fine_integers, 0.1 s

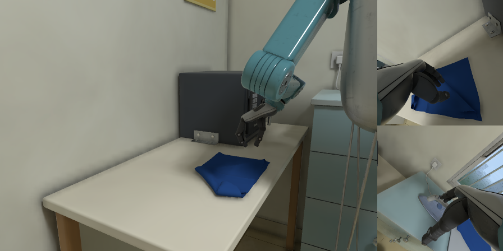R 403 76 1215, 0 0 -100, 100 0 0, 96, tips 15 -12 123, 21 106 124, 4 106 125. L 91 440 831, -3 4 -100, 53 -84 -5, 25, tips 15 -27 125, 21 -67 125, 4 -66 125. Camera -757 176 1091, 84 50 -23, 51 -86 -1
40272,7610,121482,-22206,-22211,25,9600,1500,-1199,12308,2122,10561,12426,403,10631,12533,9077,44042,83146,-29719,-8585,286,2468,1493,-2683,12475,2078,-6666,12499,407,-6636,12517

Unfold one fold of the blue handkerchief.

40271,7608,121482,-22203,-22208,31,9600,1500,-1198,12309,2123,10560,12426,403,10630,12534,11744,43012,81544,-30220,-8024,29,2482,1490,-2664,12520,2075,-6671,12497,415,-6635,12503
